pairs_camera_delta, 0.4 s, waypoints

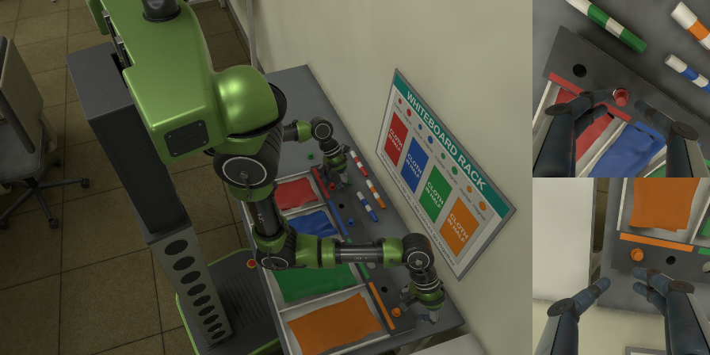R 415 365 1099, 5 62 79, -53 -65 55, 29, tips 0 -24 146, 12 23 147, -12 23 146. L 242 15 1448, 6 62 78, 71 53 -47, 35, tips 0 27 145, 12 -25 147, -12 -26 146. Base. Camera 1227, -6 -62 -78

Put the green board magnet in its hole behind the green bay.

R: position x=+0 y=+0 z=+0 grip=-1 index index_x=+0 index_y=+0 index_z=+1 middle middle_x=+0 middle_y=+0 middle_z=+1 | L: position x=-49 y=-113 z=+74 rotation rx=-0.2 ry=-5.6 rz=-7.2 grip=+1 thumb thumb_x=+0 thumb_y=+1 thumb_z=+0 index index_x=+0 index_y=+0 index_z=+0 middle middle_x=+0 middle_y=-1 middle_z=+0 | base forward=+0 left=+0 turn_left=+0.0
